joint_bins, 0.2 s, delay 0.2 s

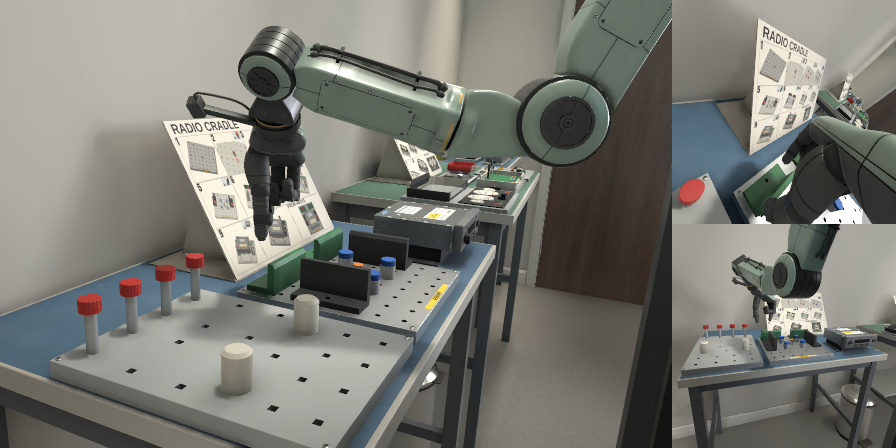R joints 33 18 87 -37 -97 76, 467 -392 951, 1 -1 -100, -44 -90 0, 37, tips 20 17 149, 20 94 150, 8 52 90, -13 49 80. Torso joints 789. Base. Camera 737 384 1157, -44 -87 -24, -90 44 5

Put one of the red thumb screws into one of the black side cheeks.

129 126 133 137 143 101 47 128 128 128 128 127 128 128 128 128 128 128 128 128 128 128 128
